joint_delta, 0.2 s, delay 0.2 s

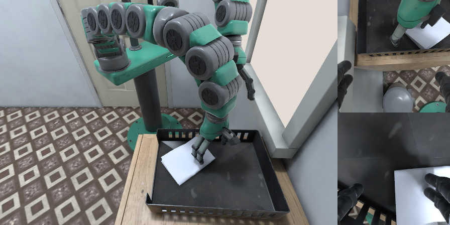R joints 35 22 -20 5 14 29 101, 791 -283 840, 3 -1 -100, -16 -99 0, 92, tips 0 -55 146, 12 54 147, -12 54 147. L joints -36 14 10 15 -2 16 56, 741 -151 963, 32 -34 -88, -80 -60 -6, 126, tips 0 72 145, 12 -71 146, -12 -71 147. Camera 963 -591 1326, -57 46 -68, 68 73 -7

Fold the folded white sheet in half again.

R509505491501497493507499t500500500i500501500m500500500 L500500500500500500500499t500500500i500500500m500500500
